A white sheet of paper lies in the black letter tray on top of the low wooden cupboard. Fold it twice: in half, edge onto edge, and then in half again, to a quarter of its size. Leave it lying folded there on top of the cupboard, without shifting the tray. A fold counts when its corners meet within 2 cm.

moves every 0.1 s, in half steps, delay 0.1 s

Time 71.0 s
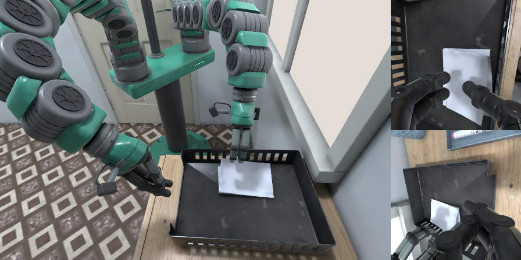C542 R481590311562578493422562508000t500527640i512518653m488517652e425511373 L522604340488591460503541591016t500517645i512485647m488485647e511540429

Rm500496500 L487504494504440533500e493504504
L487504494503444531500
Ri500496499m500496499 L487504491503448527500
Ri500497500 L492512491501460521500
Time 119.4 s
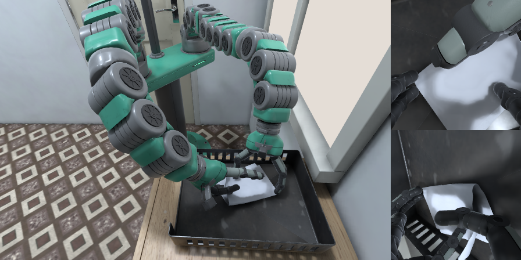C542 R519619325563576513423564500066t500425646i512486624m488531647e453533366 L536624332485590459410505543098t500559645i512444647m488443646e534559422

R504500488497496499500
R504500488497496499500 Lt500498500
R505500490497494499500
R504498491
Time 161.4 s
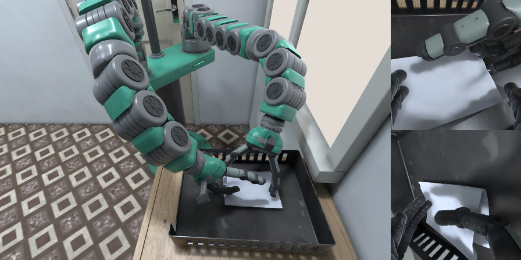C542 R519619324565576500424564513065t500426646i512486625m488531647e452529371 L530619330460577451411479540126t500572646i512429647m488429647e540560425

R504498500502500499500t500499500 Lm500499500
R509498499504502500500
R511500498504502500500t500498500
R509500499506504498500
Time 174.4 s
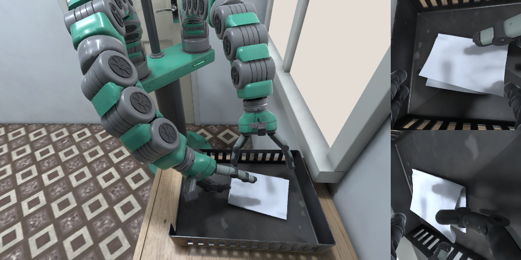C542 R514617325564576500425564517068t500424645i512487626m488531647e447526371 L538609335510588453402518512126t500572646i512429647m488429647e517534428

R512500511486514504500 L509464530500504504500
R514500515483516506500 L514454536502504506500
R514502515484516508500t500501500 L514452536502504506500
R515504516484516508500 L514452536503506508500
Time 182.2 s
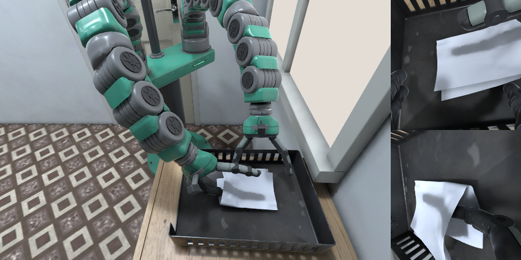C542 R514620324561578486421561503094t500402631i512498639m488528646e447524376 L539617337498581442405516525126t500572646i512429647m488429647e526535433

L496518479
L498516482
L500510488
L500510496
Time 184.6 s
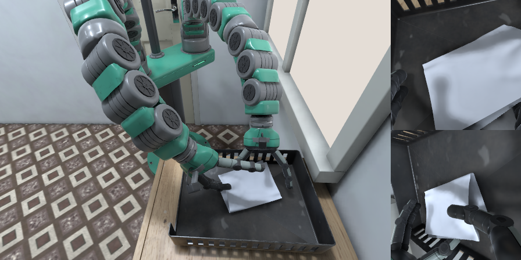C542 R514611323561579494422562508096t500402631i512498639m488531647e448521374 L539622331497581441404515525126t500573645i512429647m488429647e525543429

hold
Rt500501500
Rt500501500
hold
hold
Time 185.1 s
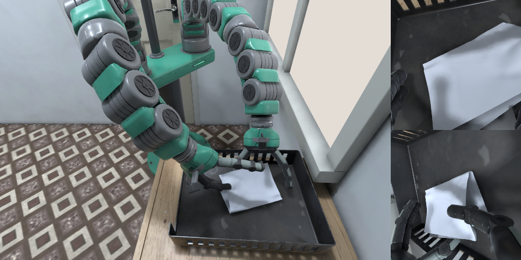C542 R514612324561579494422562508095t500402631i512498639m488531647e448521374 L539622331497581441404515525126t500572646i512429647m488429647e525543429

R492504498497496499500t500501501
R485508498496490500500
R481510496494486502500
R483510496494486502500
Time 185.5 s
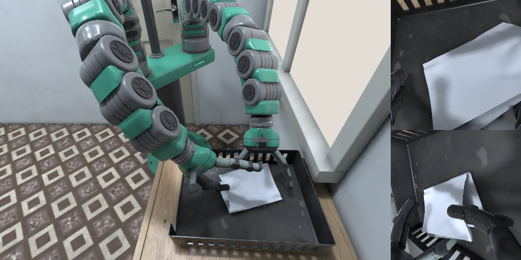C542 R512612323562579495421562504095t500402631i512498639m488531647e447521374 L539622331497581441404515525126t500572646i512429647m488429647e525543429

R489506498t500499500
hold
Rt500498499
hold
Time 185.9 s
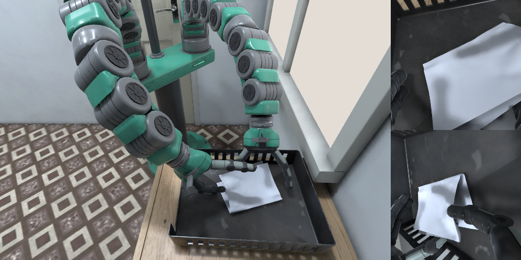C542 R510614323561579497421561498095t500402631i512498639m488531647e445523373 L539622331497581441404515525126t500572645i512429647m488429647e525543429

Ri500511506 Lt500497501
Ri500515506
Ri500515505
Ri500513503
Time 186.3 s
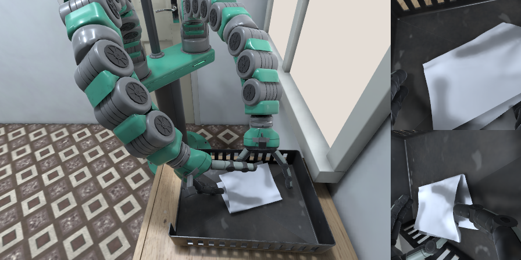C542 R510614323561579497421561498101t500401631i512507644m488531647e445523373 L539622331497581441404515525126t500572646i512429647m488429647e525543429

Ri500513502
Ri500513502
Ri500513501
Rt500500499i500513500
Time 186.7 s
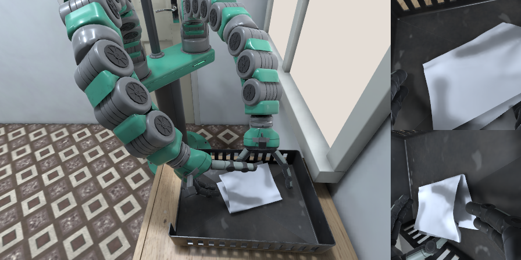C542 R510614323561579497421561498109t500400630i512522647m488531647e445523373 L539622331497581441404515525126t500572646i512429647m488429647e525543429

Rt500499499i500509500
hold
hold
hold
R507512500
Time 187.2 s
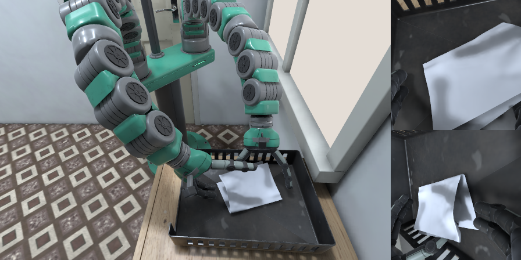C542 R510614323561579497421561498115t500399629i512532647m488531647e445523373 L539622331497581441404515525126t500572646i512429647m488429647e525543429

R513522501
R518522503502498499500
R521514503t500501501 L500506500
R524508504
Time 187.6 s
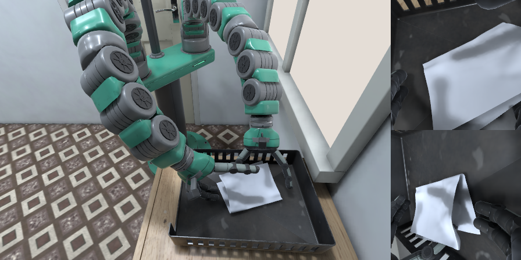C542 R512617323562579498421561498115t500399629i512532647m488531647e448525372 L539622331497581441404515525126t500572645i512429647m488429647e525543429

R527504504
R525502506
R522502505
R521502503 Lt500496501
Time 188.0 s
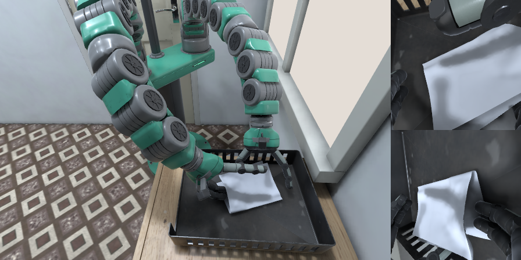C542 R518618324562579498421562498114t500400630i512532647m488531647e452527372 L539622331497581441404515525126t500572645i512429647m488429647e525543429

R519504504
R514506503
R508508502 L500506500
hold
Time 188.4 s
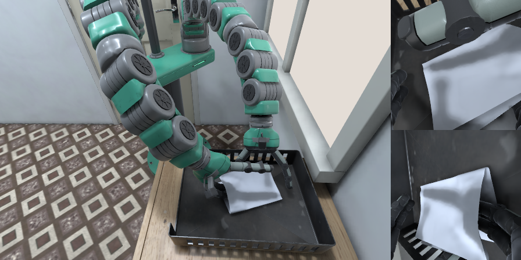C542 R521619325562579498421562498114t500400630i512532647m488531647e455527372 L539622331497581441404515525126t500572645i512429647m488429647e525543429

hold
Lt500497501
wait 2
Ri500491500
Ri500487500
Ri500482496
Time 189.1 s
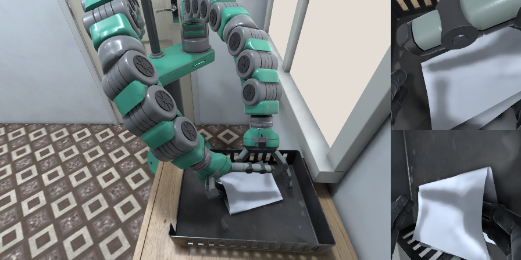C542 R522619325562579498421562498114t500400630i512531647m488531647e455528372 L539622331497581441404515525126t500572645i512429647m488429647e525543429

Ri500482495
Ri500483494
Ri500485496
Ri500487496
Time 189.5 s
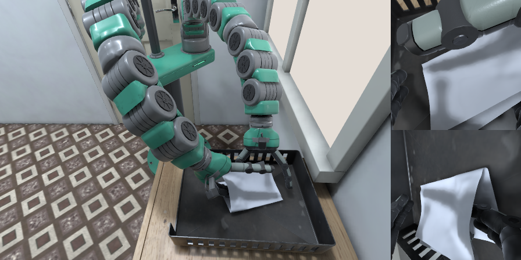C542 R522619325562579498421562498104t500400630i512511643m488531647e455528372 L539622331497581441404515525126t500572645i512429647m488429647e525543429

Rt500500499i500489496
Rt500499499
hold
hold
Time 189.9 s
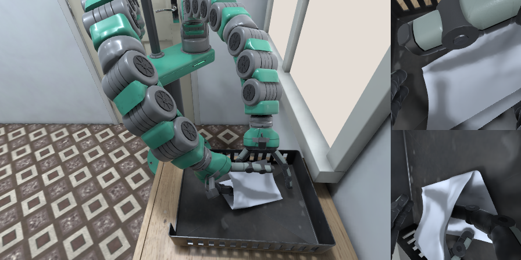C542 R522619325562579498421562498097t500400630i512498638m488531647e455528372 L539622331497581441404515525126t500572645i512429647m488429647e525543429

hold
R496502500498512501500t500501501 Lt500497502
R492502503498524501500
R490500504500530500500t500502501
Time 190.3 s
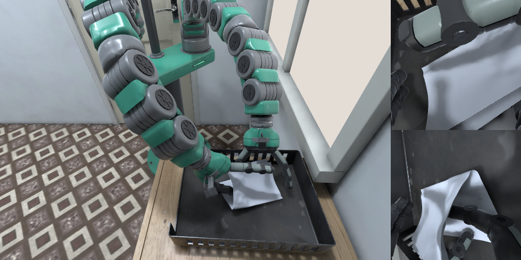C542 R521620325561579494421561502097t500400630i512496638m488530647e455527373 L539622331497581441404515525126t500572646i512429647m488429647e525543429

R490500504500530500500 Lt500497501
R489500502500530500500
R490502504500530500500t500501501
R494502502498524501500
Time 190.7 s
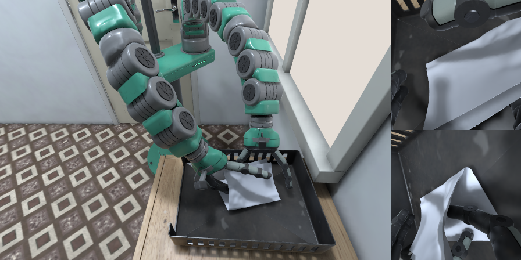C542 R519620325559578481424562519094t500402631i512496638m488530647e453523378 L539622331497581441404515525126t500572646i512429647m488429647e525543429

R498506504498514501500
R498504501
R500502500500502500500
hold
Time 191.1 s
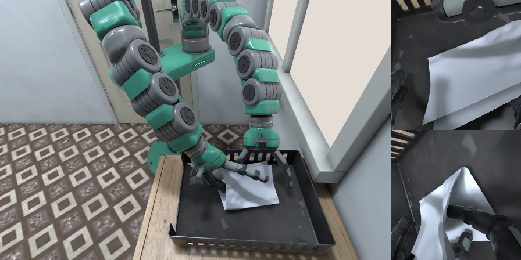C542 R518620326557578475426562526093t500402632i512496638m488528646e452522380 L539622331497581441404515525126t500572646i512429647m488429647e525543429

Lt500497500
hold
L500506500501498497500
L502506506502490499500
L500508512504480500500
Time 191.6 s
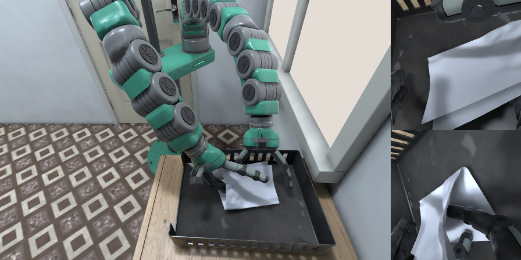C542 R518620326557578475426562526093t500402632i512496638m488528646e453522380 L539622331497581441404515525126t500572645i512429647m488429647e525543429

L501508513506476501500
R500502500 L503506512506476501500t500498501
L503506508
hold
